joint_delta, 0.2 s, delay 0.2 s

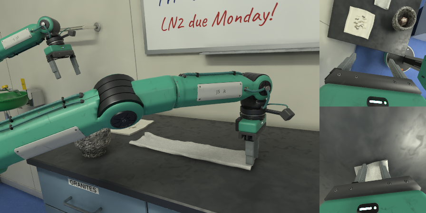R joints -61 130 17 29 142 -86 -122, 606 -777 871, -1 0 -100, -100 5 1, 38. L joints 118 15 -86 69 -60 93 -25, 621 -19 1105, 2 -31 -95, -100 -8 1, 100. Torso joints 427. Camera -113 -935 1228, 81 52 -26, 52 -85 -8

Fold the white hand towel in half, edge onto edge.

R507502499501496494502500 L500500500501500500500500
